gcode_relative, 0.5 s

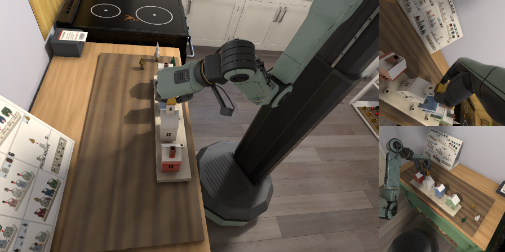R 514 -78 215, -21 -42 -88, 91 -42 -2, 13, tips 20 33 149, 20 77 150, 8 54 76, -13 52 67. Base. Camera 765 324 695, -41 -47 -78, -86 49 15

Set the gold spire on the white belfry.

G91 G1 X-0.8 Y0.2 Z-3.8 A0.0 B0.0 C0.0 S0.0
